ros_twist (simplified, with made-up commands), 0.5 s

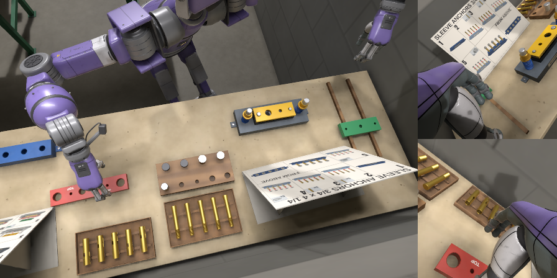R 387 -519 111, 0 0 -100, 94 -35 0, 80, tips 15 -1 125, 24 94 126, 6 94 125, -10 40 66. L 505 439 209, 0 0 -100, -71 71 0, 50, tips 15 -14 124, 24 -79 125, 6 -79 125, -10 -40 66. Base. Camera 657 -340 920, -23 21 -95, 56 82 4

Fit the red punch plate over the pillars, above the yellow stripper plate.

right_twist: {linear: {x: -0.051, y: -0.132, z: -0.055}, angular: {x: 0.00, y: 0.00, z: 0.00}}
right_gripper: {position: 0.080}
right_thumb: {thumb_x: 0.000, thumb_y: 0.000, thumb_z: 0.000}
right_index: {index_x: 0.000, index_y: 0.000, index_z: 0.000}
right_middle: {middle_x: 0.000, middle_y: 0.000, middle_z: 0.000}
right_ring: {ring_x: 0.000, ring_y: 0.000, ring_z: 0.000}
left_twist: {linear: {x: 0.000, y: 0.000, z: 0.000}, angular: {x: 0.00, y: 0.00, z: 0.00}}
left_gripper: {position: 0.050}
left_thumb: {thumb_x: 0.000, thumb_y: 0.000, thumb_z: 0.000}
left_index: {index_x: 0.000, index_y: 0.000, index_z: 0.000}
left_middle: {middle_x: 0.000, middle_y: 0.000, middle_z: 0.000}
left_ring: {ring_x: 0.000, ring_y: 0.000, ring_z: 0.000}
cmd_vel: {linear: {x: 0.000, y: 0.000}, angular: {z: 0.000}}
